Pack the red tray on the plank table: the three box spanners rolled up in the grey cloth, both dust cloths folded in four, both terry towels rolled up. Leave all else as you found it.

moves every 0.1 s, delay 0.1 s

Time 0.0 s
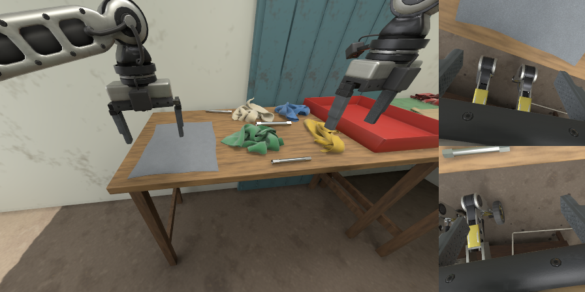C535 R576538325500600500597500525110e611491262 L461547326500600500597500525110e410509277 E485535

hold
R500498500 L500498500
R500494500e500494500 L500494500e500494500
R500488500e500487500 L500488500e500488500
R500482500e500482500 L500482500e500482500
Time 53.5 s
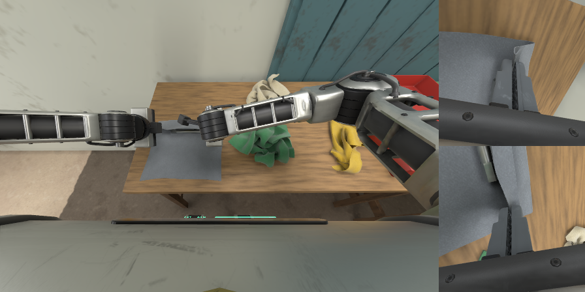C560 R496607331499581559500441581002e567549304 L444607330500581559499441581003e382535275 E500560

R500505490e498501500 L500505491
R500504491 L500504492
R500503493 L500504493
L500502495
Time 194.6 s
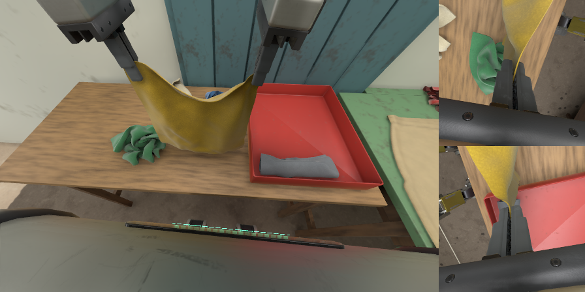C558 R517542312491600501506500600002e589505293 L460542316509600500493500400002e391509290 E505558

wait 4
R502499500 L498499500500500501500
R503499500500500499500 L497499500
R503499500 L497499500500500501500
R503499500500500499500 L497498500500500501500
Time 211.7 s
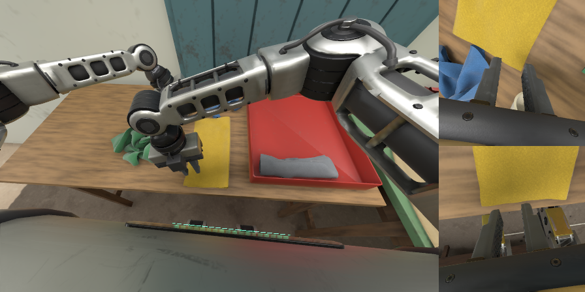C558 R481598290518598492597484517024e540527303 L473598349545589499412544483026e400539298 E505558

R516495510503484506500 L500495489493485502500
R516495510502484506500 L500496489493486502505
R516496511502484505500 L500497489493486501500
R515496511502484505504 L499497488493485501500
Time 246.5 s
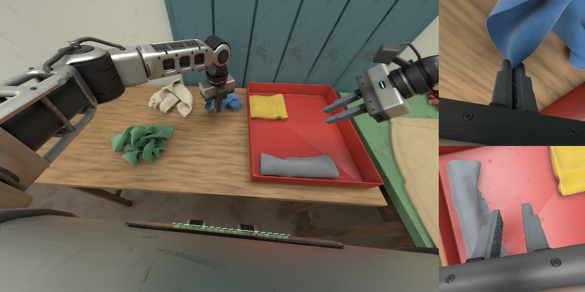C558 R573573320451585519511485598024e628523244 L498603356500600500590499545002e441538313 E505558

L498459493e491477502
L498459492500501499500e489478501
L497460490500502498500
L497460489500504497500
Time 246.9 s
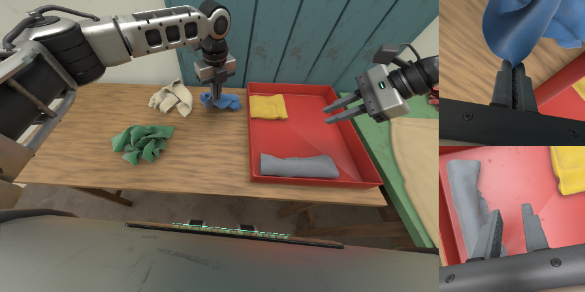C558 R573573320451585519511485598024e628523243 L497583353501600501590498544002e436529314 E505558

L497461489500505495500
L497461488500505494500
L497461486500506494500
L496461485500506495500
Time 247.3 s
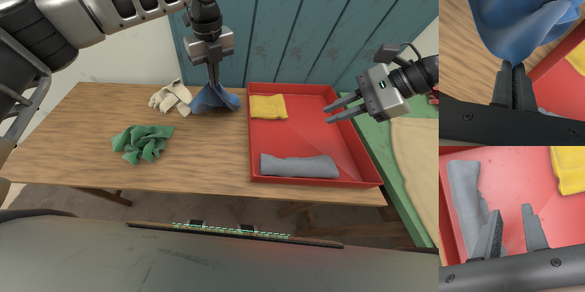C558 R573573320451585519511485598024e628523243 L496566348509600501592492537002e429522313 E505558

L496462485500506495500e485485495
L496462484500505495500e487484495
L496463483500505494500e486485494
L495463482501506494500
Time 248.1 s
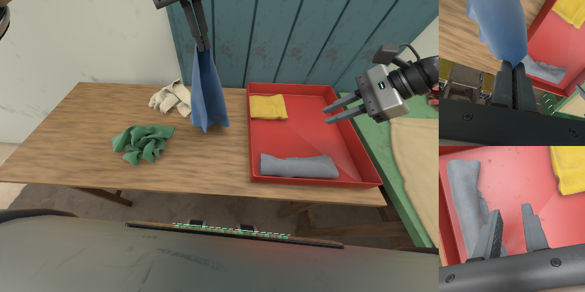C558 R573573320451585519511485598024e628523243 L492535333524597500595476521002e418511308 E505558

L494465479500506495500
L494465478500505495500
L494468479500505495500
L496480487
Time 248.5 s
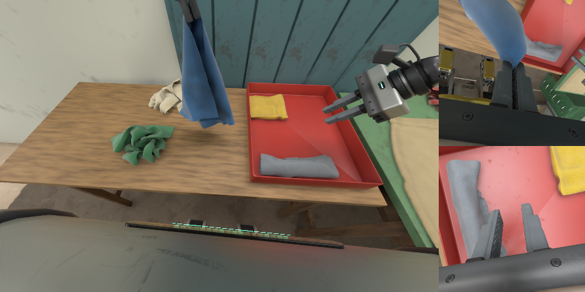C558 R573573320451585519511485598024e628523243 L489519324532595498594468514002e414507306 E505558

L499493495500502499500
hold
hold
hold
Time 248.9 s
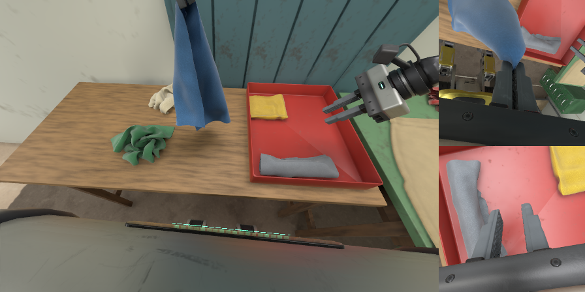C558 R573573320451585519511485598024e628523243 L488516322534594497594467511002e413505305 E505558

hold
hold
hold
hold
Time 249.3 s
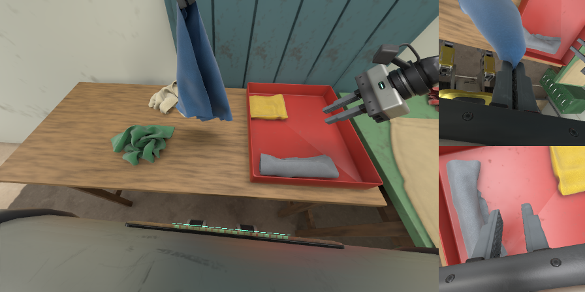C558 R573573320451585519511485598024e628523243 L488516322534594497594467511002e413505305 E505558

hold
hold
hold
hold
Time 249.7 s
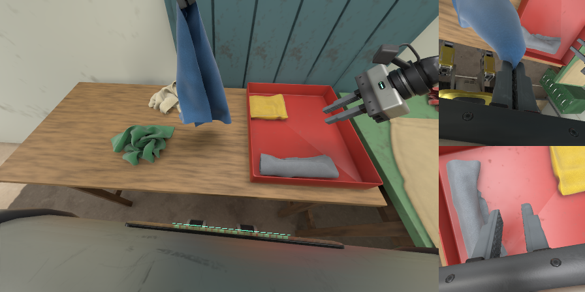C558 R573573320451585519511485598024e628523243 L488516322534594497594467511002e413505305 E505558

hold
hold
hold
hold
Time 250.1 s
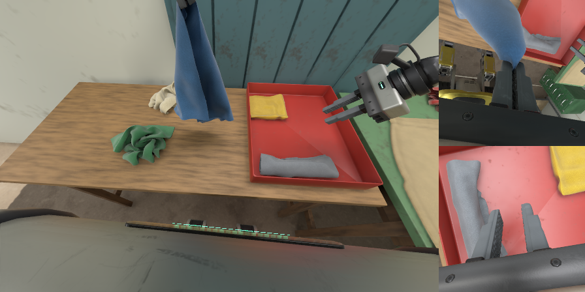C558 R573573320451585519511485598024e628523243 L488516322534594497594467511002e413505305 E505558

hold
hold
hold
hold
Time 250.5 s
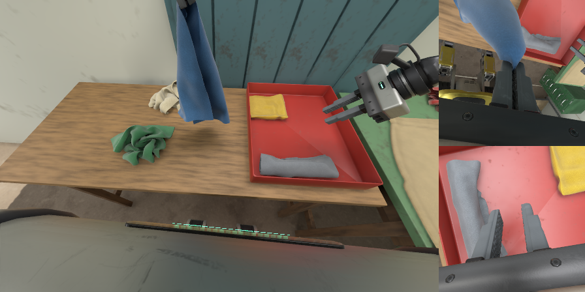C558 R573573320451585519511485598024e628523243 L488516322534594497594467511002e413505305 E505558

hold
hold
hold
hold
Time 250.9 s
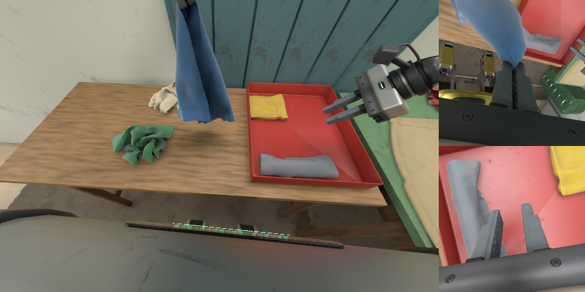C558 R573573320451585519511485598024e628523243 L488516322534594497594467511002e413505305 E505558

hold
hold
hold
hold
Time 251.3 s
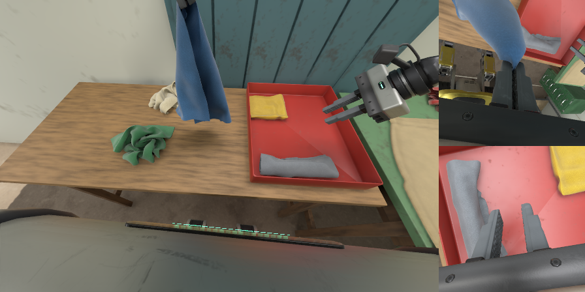C558 R573573320451585519511485598024e628523243 L488516322534594497594467511002e413505305 E505558

hold
hold
hold
hold
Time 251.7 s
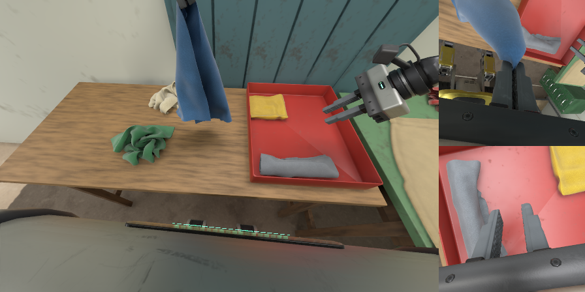C558 R573573320451585519511485598024e628523243 L488516322534594497594467511002e413505305 E505558

hold
hold
hold
hold
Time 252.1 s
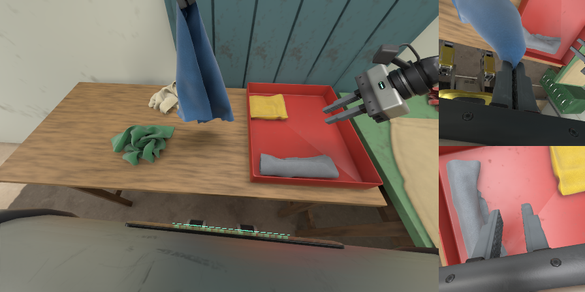C558 R573573320451585519511485598024e628523243 L488516322534594497594467511002e413505305 E505558

hold
hold
hold
hold
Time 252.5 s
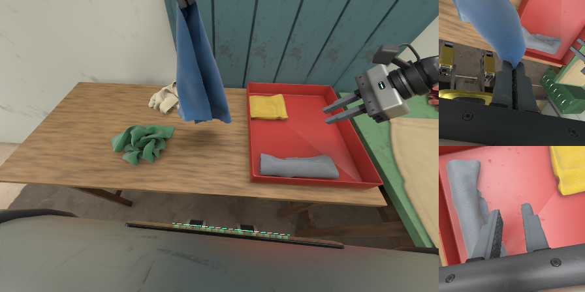C558 R573573320451585519511485598024e628523243 L488516322534594497594467511002e413505305 E505558

hold
hold
hold
hold
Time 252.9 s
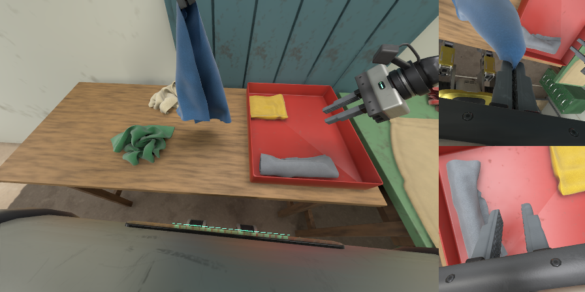C558 R573573320451585519511485598024e628523243 L488516322534594497594467511002e413505305 E505558

hold
hold
hold
hold
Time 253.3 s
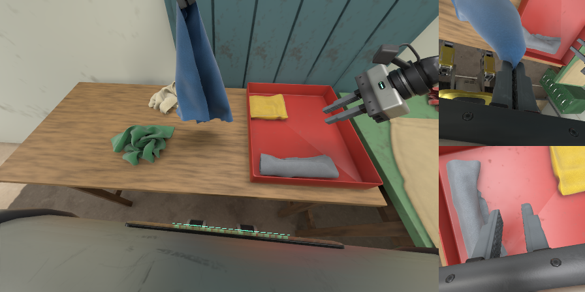C558 R573573320451585519511485598024e628523243 L488516322534594497594467511002e413505305 E505558

hold
hold
hold
hold
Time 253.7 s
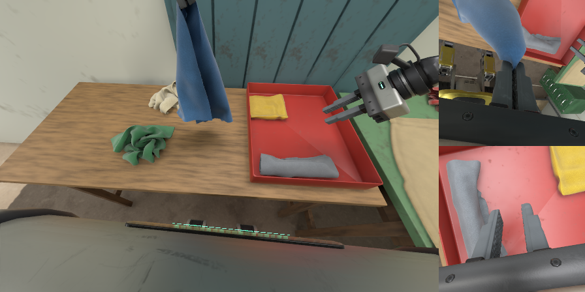C558 R573573320451585519511485598024e628523243 L488516322534594497594467511002e413505305 E505558

hold
hold
R484494496501501507504
R467488491502503514500
R459487489501504517500 L500500500
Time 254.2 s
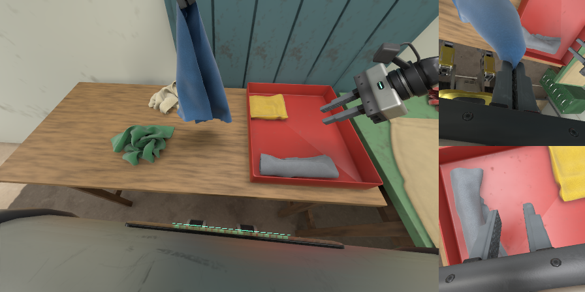C558 R568571319446582520513485598028e628523243 L488516322534594497594467511002e413505305 E505558

R458490490501503517500
R458493490501503517500
R458494490502504518500
R458494491502504518500
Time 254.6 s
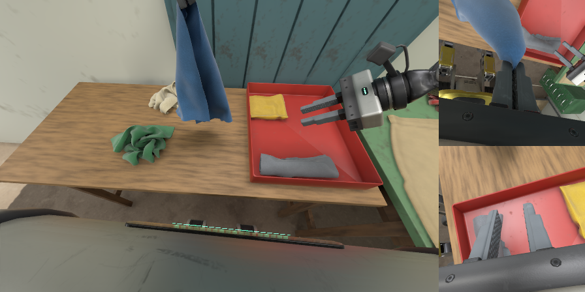C558 R550567314429566525522487597028e628525241 L488516322534594497594467511002e413505305 E505558

R458495492502503517504
R457496493502503517500
R457496493501503518500e498505515
R458496493501503518500e495509519
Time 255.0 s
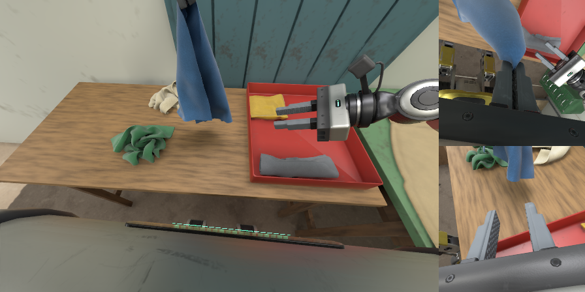C558 R532566311416545530530491595032e628528243 L488516322534594497594467511002e413505305 E505558

R459496495502503517500 L500500500500500499500
R458497497502503517500
R458498499502503516500
R459500502501503511500
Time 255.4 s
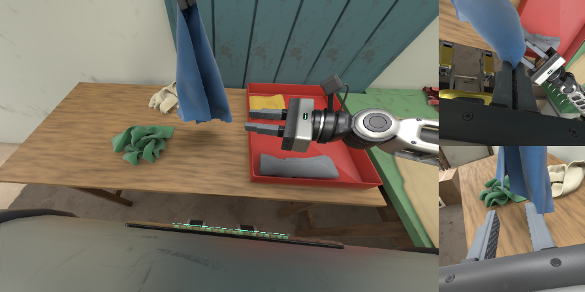C558 R514564310409522535535497594032e625535252 L488516322534594497593466511002e413506305 E505558

R462501505500502506500
R469502507
R477503507500500501500
R482503507
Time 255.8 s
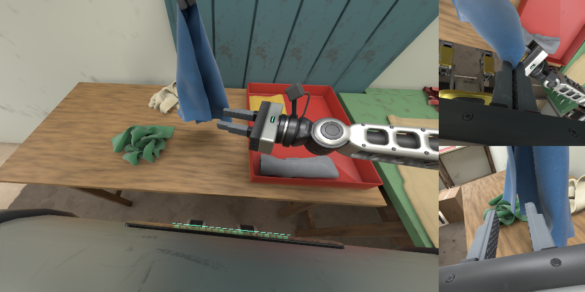C558 R500565311408515537537500593032e617543266 L488516322534594497593466511002e413506305 E505558

R483503507
R482502507
R483502506
R490502504e492503509
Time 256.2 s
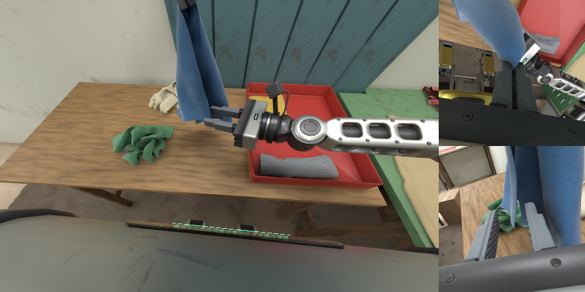C558 R492566315408514537537500593032e611543275 L488516322534594497593466511002e413506305 E505558

hold
hold
hold
R500499500500500500492
hold
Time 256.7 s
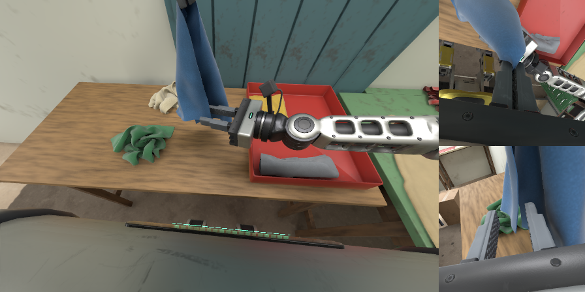C558 R490566316408514537537500593032e609543277 L488516322534594497593466511002e413505305 E505558

R500500500
hold
R500500499500500500492
hold
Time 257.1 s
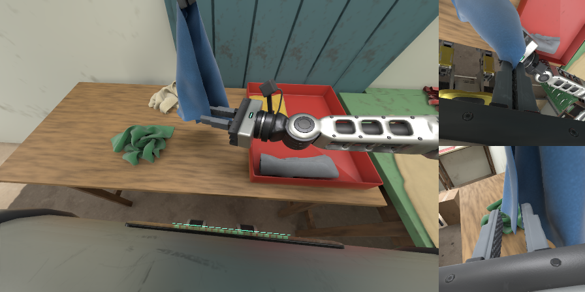C558 R490566316408514537537500593024e609543277 L488516322534594497593466511002e413505305 E505558

R500500500
R500500500500500500493
hold
R500500500500500500495
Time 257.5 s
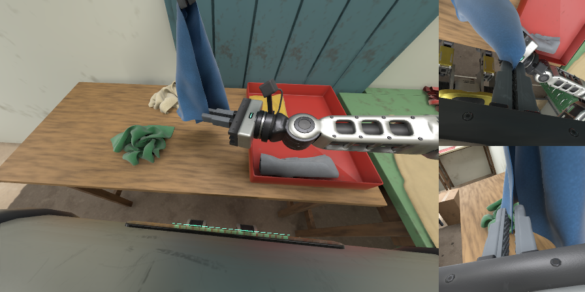C558 R490566316408514537537500593008e609543277 L488516322534594497593466511002e413505305 E505558

hold
hold
hold
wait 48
R508498499499498494500 L493500500503505499500
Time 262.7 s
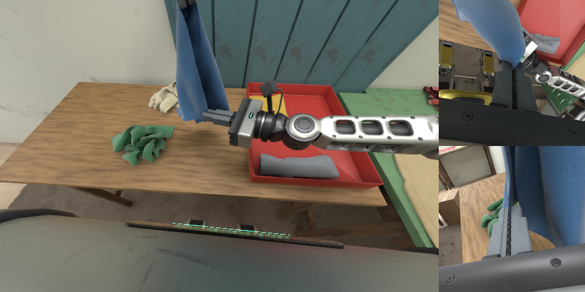C558 R490566316408514537537500593002e609543277 L488516322534594497593466511002e413505305 E505558

R517496499498497488500 L485500500506510497500
R521494499498497485500 L481502500507513496500
R521493499498496485500 L482503500506513496500
R521491500498496485500 L484505500506513496500
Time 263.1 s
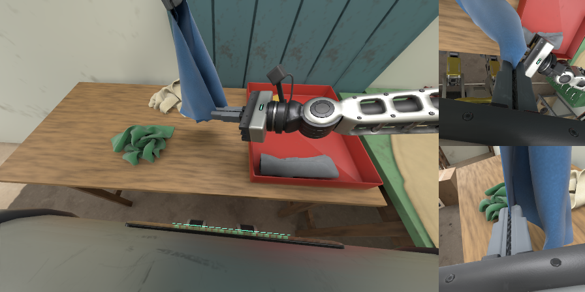C558 R496565315410527533534497594002e611526278 L484516322537593499593463498002e408508303 E505558

R521489500498497485500 L485506500506513496500e481511490
R519487500498497485500 L485508500506513496500
R518486500497496485500e489447485 L486509499507513496500
R517486501497496484500e489457484 L487510499507512496500
